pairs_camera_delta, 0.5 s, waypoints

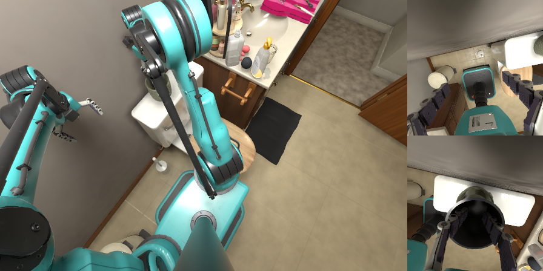R -230 -296 850, 0 36 93, 55 -78 30, 54. L -427 -33 681, 0 36 93, 55 -78 30, 116. Camera 864, 0 -36 -93

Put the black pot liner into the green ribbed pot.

R: position x=+1 y=+32 z=+75 rotation rx=+0.0 ry=+0.1 rz=+0.0 grip=+2 | L: position x=+0 y=+0 z=+0
